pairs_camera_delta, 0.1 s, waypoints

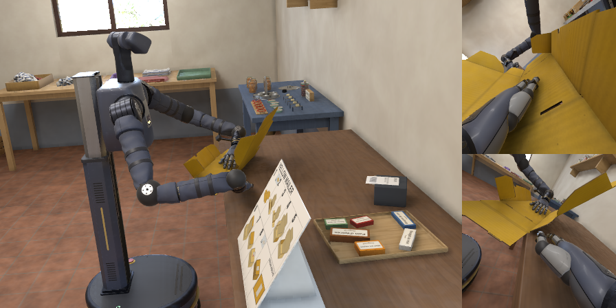R 16 191 1886, -4 82 57, 20 -55 81, 39, tips 59 94 70, 27 143 97, 4 153 102, -18 145 97, -40 123 85. L 3 86 2274, 0 100 -2, 22 2 98, 30, tips 56 -104 74, 27 -143 97, 5 -154 102, -18 -144 98, -40 -123 85. Base. Camera 1517, -6 -95 -31

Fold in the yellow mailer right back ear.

R: position x=-5 y=+12 z=+23 rotation rx=+4.3 ry=+4.1 rz=-7.5 grip=+1 thumb thumb_x=+0 thumb_y=+0 thumb_z=+0 index index_x=+0 index_y=+0 index_z=+0 middle middle_x=-1 middle_y=-1 middle_z=+0 ring ring_x=-1 ring_y=+0 ring_z=+0 little little_x=+0 little_y=+0 little_z=+0 | L: position x=+0 y=+3 z=+2 rotation rx=+1.4 ry=-0.1 rz=+0.0 grip=-14 index index_x=+0 index_y=+3 index_z=+3 middle middle_x=+0 middle_y=+6 middle_z=+7 ring ring_x=+0 ring_y=-1 ring_z=-2 little little_x=-1 little_y=+0 little_z=-1 | base forward=+0 left=+0 turn_left=+0.0
